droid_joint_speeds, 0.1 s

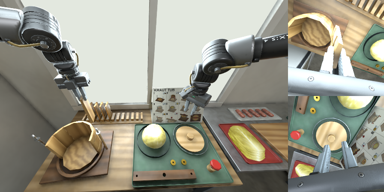R joints 130 22 -126 109 -60 29 -143, 500 -194 314, -1 0 -100, 70 71 -1, 25. L joints 142 40 -129 112 -76 35 -10, 466 336 388, 0 1 -100, 31 -95 -1, 12. Torso joints 754. Base. Camera 136 7 683, 78 7 -62, 9 -100 0

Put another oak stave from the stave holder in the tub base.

[0.00, 0.00, 0.00, 0.00, 0.00, 0.00, 0.00, 0.77, 0.00, 0.00, 0.00, 0.00, 0.00, 0.00, 0.00, 1.00, 0.000, 0.000, 0.000, 0.32]
